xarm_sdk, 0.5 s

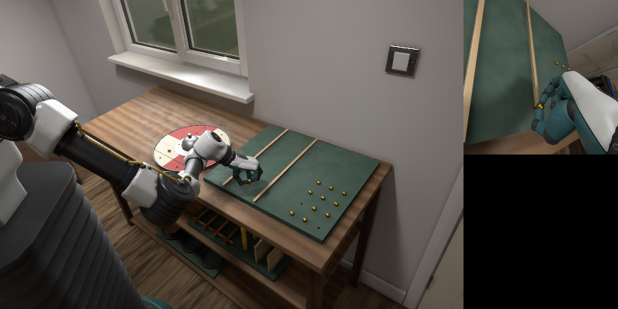R 276 -609 66, -18 -11 -98, 31 -95 5, 3, tips 18 34 106, 19 58 108, 7 45 64, -10 43 57, -22 41 51. Base. Camera -532 -626 814, 79 7 -60, 0 -99 -11
arm.set_servo_cartesian([275.6, -609.2, 65.6, 176.9, 11.7, 17.2])
arm.set_gripper_position(25)
arm.move_thumb(18.2, 33.6, 106.2)
arm.move_index(18.6, 57.9, 107.9)
arm.move_middle(6.6, 44.8, 63.6)
arm.move_ring(-9.7, 42.8, 56.6)
arm.move_little(-21.7, 41.3, 51.4)
base.move(0.0, 0.0, 0.0)

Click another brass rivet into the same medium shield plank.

arm.set_servo_cartesian([367.6, -505.4, 65.1, 177.0, 11.8, 19.2])
arm.set_gripper_position(0)
arm.move_thumb(18.2, 34.7, 105.1)
arm.move_index(19.3, 54.8, 105.9)
arm.move_middle(6.6, 44.9, 64.6)
arm.move_ring(-9.7, 41.9, 58.3)
arm.move_little(-20.9, 41.4, 53.1)
base.move(0.0, -0.2, 0.0)
